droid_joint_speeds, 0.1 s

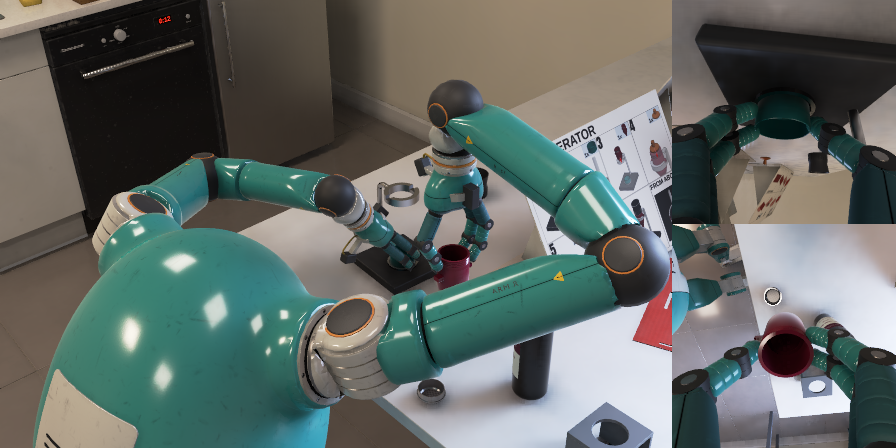R joints 129 83 -56 127 -51 106 -82, 330 -195 272, 0 0 -100, 96 -26 0, 38, tips 0 -28 145, 12 27 147, -12 28 146. L joints 87 53 -58 122 -138 86 162, 549 73 43, 60 -13 -79, 21 98 -1, 43, tips 0 30 145, 12 -31 147, -12 -30 146. Torso joints 380. Base. Camera -505 -761 979, 61 58 -54, 66 -75 -6

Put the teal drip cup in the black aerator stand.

[0.00, 0.00, 0.00, 0.00, 0.00, 0.00, 0.00, 0.81, 0.000, 0.000, 0.000, 0.000, 0.000, 0.000, 0.000, 0.000, 0.000, 0.00, 0.00, 0.00, 0.00, 0.00, 0.00, 0.00, 0.66, 0.000, 0.036, 0.005, 0.000, -0.030, 0.005, 0.000, -0.021, 0.005, 0.000, 0.000, 0.000, 0.00]
